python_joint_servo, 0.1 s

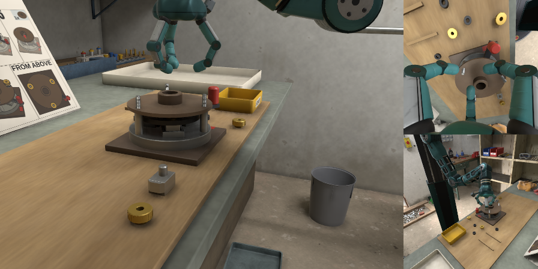R joints -36 20 101 -36 -99 -129, 457 193 135, 0 -1 -100, -88 48 0, 50, tips 0 -33 138, 29 17 139, -29 17 138. Torso joints 796. Base. Camera 21 681 237, 58 -74 -34, -78 -62 2
arm.servo_j([-0.626, 0.342, 1.769, -0.632, -1.732, -2.248])
arm.gripper.move(0.050)
arm.move_thumb(0.000, -0.033, 0.138)
arm.move_index(0.029, 0.017, 0.139)
arm.move_middle(-0.029, 0.017, 0.138)
torso.move(0.796)
base.move(0.000, 0.000, 0.000)

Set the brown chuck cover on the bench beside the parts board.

arm.servo_j([-0.709, 0.332, 1.770, -0.606, -1.695, -2.270])
arm.move_index(0.030, 0.017, 0.138)
arm.move_middle(-0.029, 0.017, 0.139)
